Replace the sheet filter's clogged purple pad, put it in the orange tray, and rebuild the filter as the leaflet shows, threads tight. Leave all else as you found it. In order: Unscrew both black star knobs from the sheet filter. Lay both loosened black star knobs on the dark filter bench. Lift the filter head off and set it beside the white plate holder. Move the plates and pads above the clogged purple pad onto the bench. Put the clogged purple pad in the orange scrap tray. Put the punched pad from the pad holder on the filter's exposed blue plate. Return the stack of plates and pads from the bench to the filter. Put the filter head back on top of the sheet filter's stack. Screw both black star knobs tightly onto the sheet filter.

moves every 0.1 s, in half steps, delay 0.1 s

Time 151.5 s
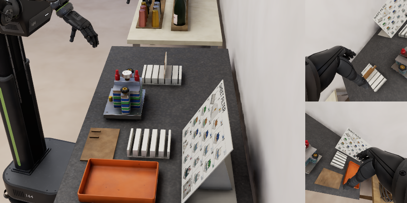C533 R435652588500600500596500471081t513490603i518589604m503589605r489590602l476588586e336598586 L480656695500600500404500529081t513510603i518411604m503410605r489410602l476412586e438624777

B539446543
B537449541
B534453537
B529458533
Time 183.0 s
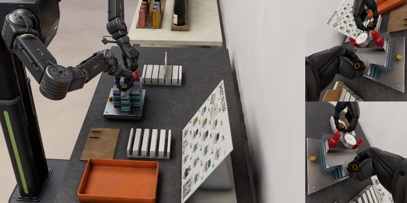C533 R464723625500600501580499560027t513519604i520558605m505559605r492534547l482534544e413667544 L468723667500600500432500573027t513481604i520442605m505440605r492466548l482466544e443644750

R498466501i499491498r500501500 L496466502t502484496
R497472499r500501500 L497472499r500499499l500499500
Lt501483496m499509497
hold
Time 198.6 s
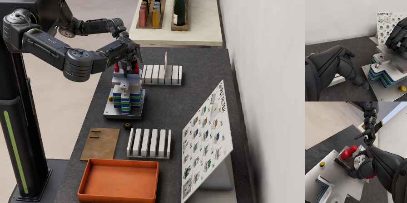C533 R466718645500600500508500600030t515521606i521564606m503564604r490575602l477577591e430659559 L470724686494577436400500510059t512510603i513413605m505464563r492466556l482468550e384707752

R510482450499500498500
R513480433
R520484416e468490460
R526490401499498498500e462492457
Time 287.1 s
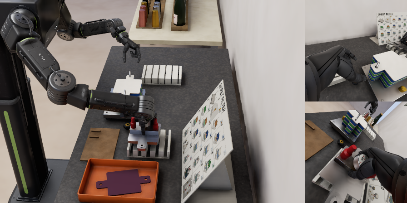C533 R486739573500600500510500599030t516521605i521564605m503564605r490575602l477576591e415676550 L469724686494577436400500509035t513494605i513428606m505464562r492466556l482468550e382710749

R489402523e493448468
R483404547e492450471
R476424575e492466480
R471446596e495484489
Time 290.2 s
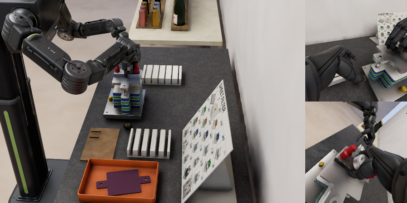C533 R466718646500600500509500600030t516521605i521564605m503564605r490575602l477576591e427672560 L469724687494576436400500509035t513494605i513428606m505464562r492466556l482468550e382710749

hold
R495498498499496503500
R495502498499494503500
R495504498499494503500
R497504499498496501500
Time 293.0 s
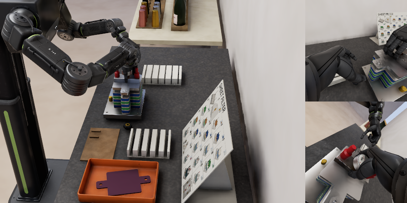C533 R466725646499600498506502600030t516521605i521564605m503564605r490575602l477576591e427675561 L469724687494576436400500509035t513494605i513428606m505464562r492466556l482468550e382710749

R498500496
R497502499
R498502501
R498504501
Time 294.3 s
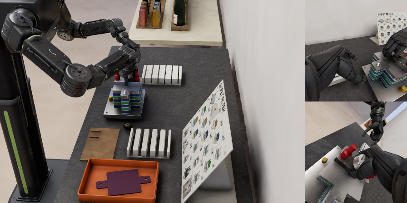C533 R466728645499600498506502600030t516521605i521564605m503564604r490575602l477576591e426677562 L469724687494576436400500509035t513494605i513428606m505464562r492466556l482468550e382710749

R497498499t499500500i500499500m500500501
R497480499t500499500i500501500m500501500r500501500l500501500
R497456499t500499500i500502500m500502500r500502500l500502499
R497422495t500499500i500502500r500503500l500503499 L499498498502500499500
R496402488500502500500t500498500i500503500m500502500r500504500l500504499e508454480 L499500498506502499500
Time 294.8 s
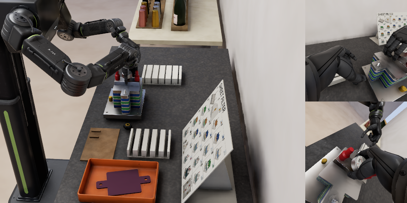C533 R466724645499600498507502600035t516519605i521566606m503566605r490577602l478576591e426676561 L469724687494576436400500509035t513494605i513428606m505464562r492466556l482468550e383710749

R496416466500508500500t499488499i499508500m500508500r500508500l499508497e492456463 L501500497518510495500
R499444440502516499500t498484499i498510500m501512500r500509500l499509496e474466450 L505502497529518492500
R499474420502520499500t498488499i497509499r500507500l499506497 L507504496537522488500
R498490413502522499500t498495499i497502499m501504500r500502500 L508506494538524487500
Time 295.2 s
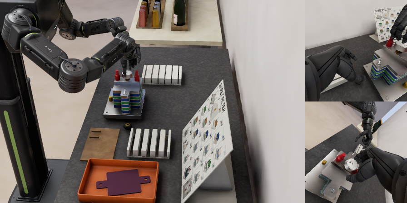C533 R466712639500600499512501599058t515506605i520577606m503576605r490586602l477584588e425669556 L470725687493583445401502515035t513494605i513428606m505464562r492466556l482468550e385709750

R498496413501522502500i498497500m500498500r500499500l500499500 L508506494540524486500
R499498415500522500500i499496500m500495500r500497500l500498501 L509506495541526488500
R500498417500522500500r500496500l500497502 L507506496541526488500
R500500417500522500500i500499500m500498500r500496500l501496502 L507506496541526488500
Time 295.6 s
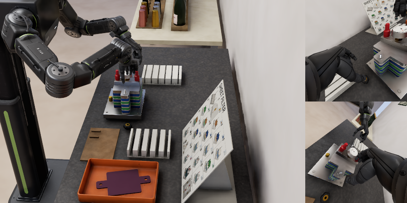C533 R466711624500600499525501597059t513504604i518575605m503576605r490585602l476584588e416667546 L472726687493594467405504530035t513494605i513428606m505464562r492466556l482468550e393707751

R499506420500524500500r500495500l500497502 L507508496538526487500
R499516424500526500500r500495500l500497501 L506514495537528488500e542480508
R501536432500528500500r500495500l500497501 L505524497532534488500e540472517
R500558444500532500500r500496500l500497501 L504534498527538491500e531474518
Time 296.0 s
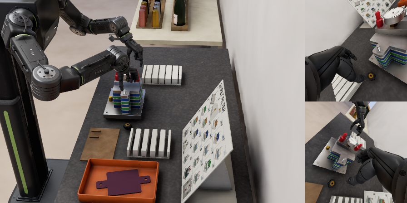C533 R466713611500600500539500592058t513504604i518575605m503575605r490579602l477578590e407665539 L473729686497599490411502546035t513494605i513428606m505464562r492466556l482468550e400704751

R501586462500534500500r500497500 L502546499517542494500e519480515
R499608480500536500500 L500556500509546495500
R498620492499536498500 L499560503504546498500
R497620499499536498500 L499558503499544498500
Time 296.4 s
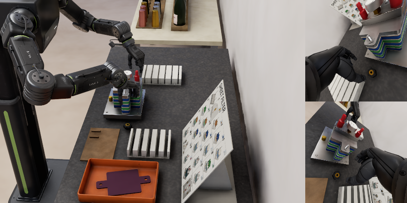C533 R467725605499600500554500584058t513504604i518575605m503575605r490576602l477574592e401668536 L474736686500600500423500564035t513494605i513428606m505464562r492466556l482468550e404701754

R496602502499530498500 L499548503497536499500
R496578502499522498500 L498538501497528499500
R496546502499514498500e503520510 L498522501500516500500
R496522502 L498510501
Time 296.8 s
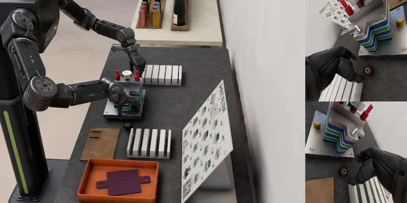C533 R467744604500600500569500572058t513504604i518575605m503575605r490575602l477574592e400675539 L474745687500600500441500581035t513494605i513428606m505464562r492466556l482468550e405699755

hold
R498500501
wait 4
R501498502
hold
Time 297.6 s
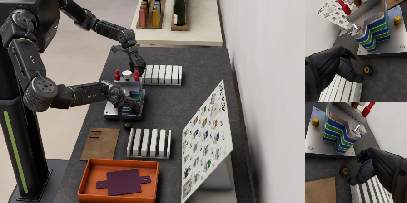C533 R467746604500600500571500571058t513504604i518575605m503575605r490575602l477574592e400676540 L474746687500600500442500582035t513494605i513428606m505464562r492466556l482468550e406699755

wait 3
Li500499500
Lt500504500i501494500m499499509
Lt500510500i504488500m499488529
Lt500514499i505486499m499469539
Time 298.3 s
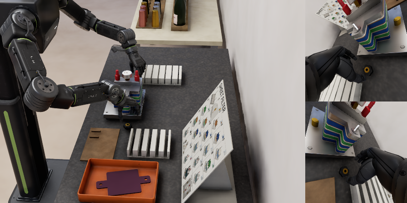C533 R467746604500600500571500571058t513504604i518575605m503575605r490575602l477574592e400676540 L474746687500600500442500582037t513495605i513427606m505464564r492466556l482468550e406699755

Lt500513498i505491499m501451532
Li504494499m501462515
Li502497499m501477502
Lm500490499
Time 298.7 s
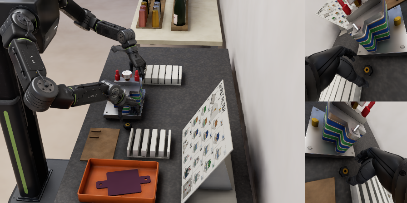C533 R467746604500600500571500571058t513504604i518575605m503575605r490575602l477574592e400676540 L474746687500600500442500582080t513509603i519413605m505421606r492466556l482468550e406699755

hold
Lm500497500
hold
Rt500497500i500503500m500502500r500496500l500502499
Rt500492501i501509501m501506501r500480494l501491501
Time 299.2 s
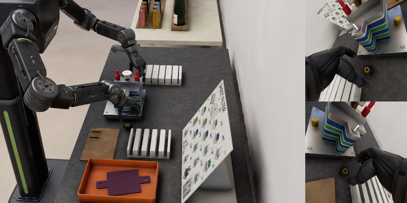C533 R467746604500600500571500571058t513504604i518575605m503575605r490575602l477574592e400676540 L474746687500600500442500582081t513511603i520411604m505411605r492466556l482468550e406699755

Rt500488499i502510500m501511500r501462476l504468494
Rt500489499i502508499m502512500r502465461l505459473
Ri501505498m501509499r502480461l503471458
Rr501495477l500492465
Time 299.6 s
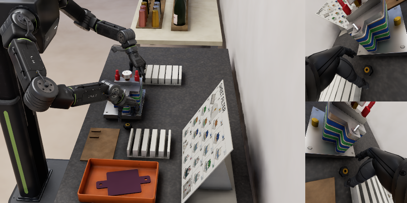C533 R467746604500600500571500571079t513493604i519584606m504585606r491539580l482541586e400676540 L474746687500600500442500581081t513511603i520411604m505411605r492466556l482468550e406699755

Rl499502486
Rr500500498l500501497
Rr500500499l501500498
Rr500500499l501500498
hold
Rl500500499
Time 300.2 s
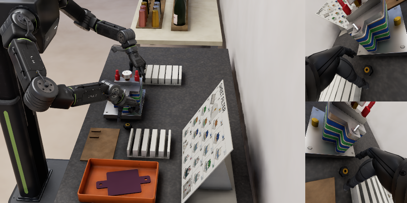C533 R467746604500600500571500571081t513490603i519585605m505590605r492534556l482532551e400676540 L474746687500600500442500582081t513511603i520411604m505411605r492466556l482468550e406699755

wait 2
R496518502t500504501i500498500m500495500 L496518500t500490501i500508501m500504500
R495538503t500509501i500492500m500489500 L493538499t500484501i500514501m500510500
R495554503t500512501i501491499m500487500 L493554499t500484501i500515501m500512500
R495558503t500513500i501494499m500487500 L493558499t500492500i500512500m500512500
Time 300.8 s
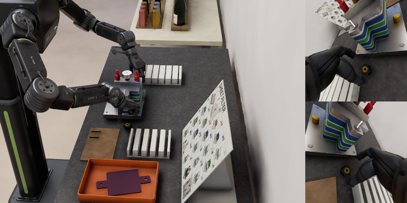C533 R467750605500600500571500571072t513496605i519579607m505582605r492534556l482532550e400678540 L474750687500600500442500582067t513499604i520422605m505417605r492466556l482468550e405700754

R496554502t500511500i500493499m500490500 L494554501t500494500i500505500m500511500
R496544502t500504500i500495500m500495500 L496544500i500503500m500505500
R496528502t500504500m500497500 L497528499t500499500
Rt500504500m500498500 Lt500494500i500504500m500501500r500500499l500500499
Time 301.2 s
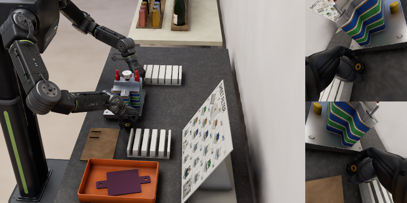C533 R467758605500600500571500571051t513507605i520571605m505571605r492534556l482532550e401682543 L473759686500600500442500582050t513492604i520430605m505428605r492466556l482468550e404702752

Rt500514499i500495500m500494499r500500498l500501498 Lt500499500i500501500m500502500r499500500l500499500
Rt500502500i500498500m500499500r500501500l500501500
R498498501t500497500
Rr500500501l500500501 L498498501i500499500
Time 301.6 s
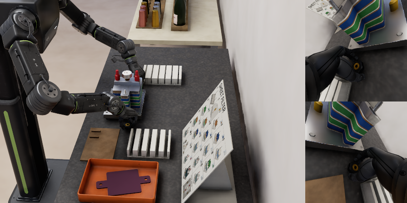C533 R466760605500600500571500571041t513514604i520568605m505568605r492534555l482533550e401683544 L473760686500600500442500582047t513490604i520431605m505430605r491466555l482467550e404703752

Rt500504500i500495500m500495500 Lt500495500i500505500m500505500r501500500l500501500
Rt500505500m500495500
Ri500495500m500495500 Lt500495500i500505500m500505500
Rt500505500i500495500m500495500 Lt500496500i500505500m500505500
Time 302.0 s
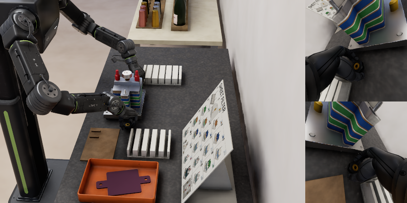C533 R466760605500600500571500571037t513515605i520564605m505564605r492534556l482533550e401683544 L473760686500600500442500582039t513487604i520435605m505434605r492466556l482468550e404703752

Ri500495500 Lt500496500i500505500m500505500
Rt500504500i500495500m500495500 Li500505500m500505500
Rt500499500i500494500m500501500 Lt500496500i500505500m500505500
Ri500497500 Lt500501500i500505500m501500500
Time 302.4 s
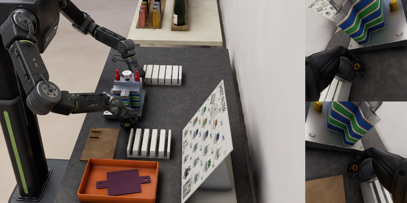C533 R466760605500600500571500571031t513517605i520559606m505561605r492534556l482533550e401683544 L473760686500600500442500582031t513484604i520441605m505438606r492466556l482468550e404703752

Rt500508498i500497499m500497499r500500499l501500499 Li500503500
Rt501516497i499496499m500493499r500500497l501500498 Lt500493499i500503499m500504498r500500499
Rt501511498i499498499m500495499 Lt501484497i499505498m499508497r500500498l501500498
Ri499496499l500500498 Lt501485497m499507498r500500497
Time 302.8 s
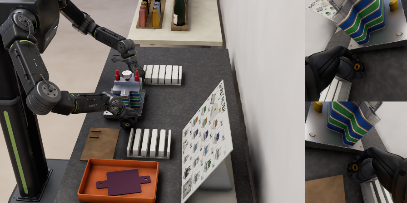C533 R466760605500600500571500571029t513518604i520558606m505560605r492534555l482533549e401683544 L473760686500600500442500582031t513485604i520443606m506439605r492466555l482468550e404703752

Rt501510498i499494498m500495498r500500498l500500498
Rt501512497i499493498m500494498r500500498 Li499506499r500500498l501500498
R498496501t501513497r500500498l501500498 L498496501r500500498
R496478500r500500498 L496480500r500500498l500500498
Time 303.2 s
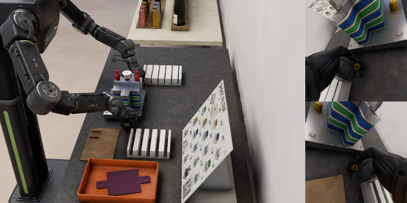C533 R466760605500600500571500571028t513519604i520558605m505560605r492534551l482533547e401683544 L473760686500600500442500582028t513482604i520443605m505440605r492466552l483468548e404703752

R494456501t501514497r500500498l500500498 L494458501
R489428501i499493498m500494498r500500498 L489428501t500488498m500507498r499500498l500500498
R487406500r500501498l500500498 L487404502
R487386500t501515496i499492498m500493498l500501498 L486386503t500487497i500507498r500500498l500499498
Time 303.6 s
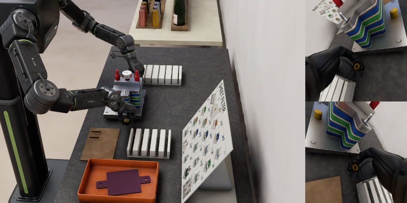C533 R466752605500600500571500571028t513519604i520558605m505560605r492533549l482533545e400680542 L472752687500600500442500581028t513482604i519443605m505440605r492467550l483468545e404701754

R485376501t501517496i499491498 L485374501t500485497i499508498m500508498r500499498
R485370506t501518496m500492498r499501499 L485370497t501483496
R486374516501502502500l500501500 L486374485500498500500t501482496i499508498m500509498l500499499
R491396547501508502500e523474502 L486396455498492501500m500509497r500499499e546484488
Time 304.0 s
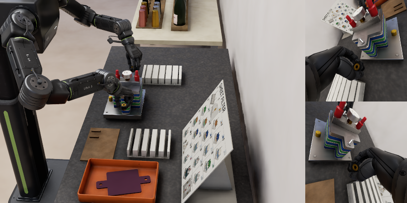C533 R463731605501600500571500571027t513519604i520558605m505560605r492535548l482534543e397672536 L470731686501600500442500581028t513482604i519443605m505441605r492466548l482467544e406696759

R498422580501516502500 L486422424498486501500e563488470
R503452597500520500500t502517495r500501499 L487452405498482501500e572492456
R505476597500520500500 L489474404500482500500e569492451
R503500572502514499500 L491500430500486500500e552490465
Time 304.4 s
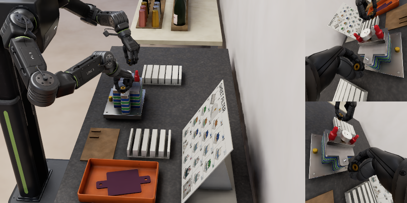C533 R463719618500600500577500564027t513520604i520558605m505560605r491536547l482535543e403671539 L468719674500600500435500576028t513482604i520443605m505441605r492465547l482466543e414693756

R500516545 L492516457e531488482
R498518521 L493518481e514492497
hold
Lt501485497i499507498m500507498r499499499l500499499
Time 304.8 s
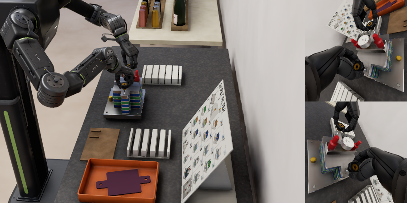C533 R464721625500600501580500561027t513520604i520559605m505560605r491536547l482535543e409675545 L467721667500600500432500573028t513482604i520443605m505441605r492465547l482466543e421692751

Lt500488497i499506498m500506498
hold
Lr500499500
R499500498 L500500500
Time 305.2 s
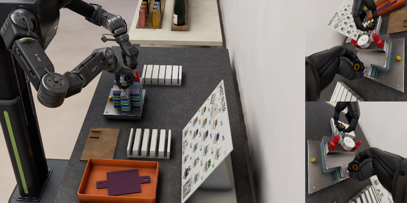C533 R464721626500600501580500561027t513520604i520559605m505560605r491536547l482535543e409676545 L467721667500600500432500573028t512483604i519443605m505441605r491464547l482465542e421691751

L501502497
R499502498
hold
hold
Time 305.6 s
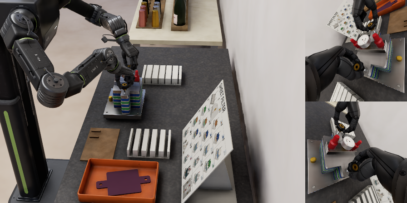C533 R464721625500600501579500561027t513520604i520559605m505560605r491536547l482535543e409676545 L468721666500600500432500573028t512483604i519443605m505441605r491464547l482465542e422692751

hold
R497500499 L497502499
R497504499 L497506499
R497508499 L497508499
R498508501 L497508499
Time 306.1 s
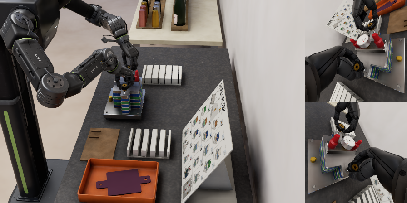C533 R464722625500600501580500561027t513520604i520559605m505560605r491536547l482535543e409676545 L468722666500600500432500573028t512483604i519443605m505441605r491464547l482465542e421692751

R498510501 L497508499
R498510501 L498510501
R496510502 L498512501
R496510502 L498512501
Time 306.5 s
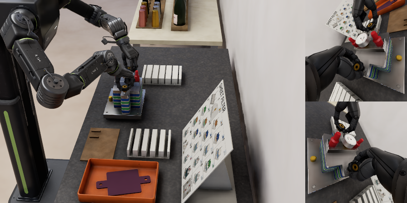C533 R464724625500600501579500561027t513520604i520559605m505560605r491536547l482535543e409677545 L468724666500600500432500573028t512483604i519443605m505441605r491464547l482465542e421692751

R498508501
hold
Lt502486497i500505499
hold
hold
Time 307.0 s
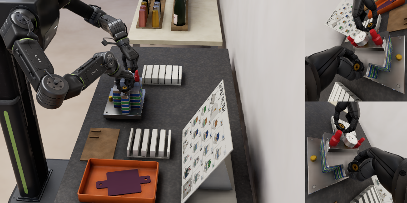C533 R464725625500600501579499561027t513520604i520559605m505560605r491536547l482535543e408678545 L468725666500600500432500573028t512483604i520443605m505441605r491464547l482465542e420693751

R491502496503502496500t501508499i499495499m500496499 L494504505495500496500t501493499i500503499m500503499
R484506490506502490500t500501500i500500501m500500501 L488506511491500491500t499500500i499500500m500501500
R477510485511502486500t500499500i500501500m500501500 L479510520486498487500t500501500i499499500m500499500
R473514482513500482500t500497500i500500499m500501500 L473512525484498486500t500503500i499499500m500499500
R471514483511500483500t500496500i499498499m500499499 L473514527485498488500t500504500i500501499m500501499
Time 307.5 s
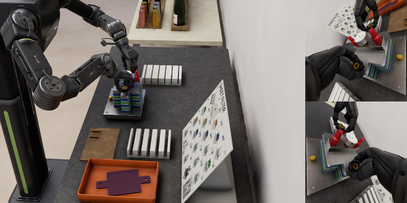C533 R463726624505600504580494560030t513521604i521563606m504564606r491536547l482535543e405678543 L467726667504600496432506573032t512483604i520440605m506437606r491464547l482465542e417693754

R472514481509500486500t500496500i499496499m500498499 L472514524487500488500t500504500i500503499m500504499
R481510463505500493500t500491500i498498499m501501498r500499503l500499502 L451512509t500508500i499499499m499501498r500501503l500501503
R485508445t500487500i497501499m502504498l500498503 L428510501t500512501i499496500m499498499
R476504436t500483500i497503500m502509498r500498504l501498505 L420506510t500516500i499492500m498497499r500502506l501502505
